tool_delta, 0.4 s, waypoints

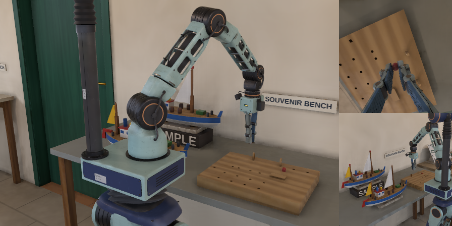R 338 492 1391, 1 100 0, 67 -1 74, 15. Base. Camera 609, 0 26 97, 100 1 0

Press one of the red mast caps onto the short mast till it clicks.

R642465459500500511492 B500500500
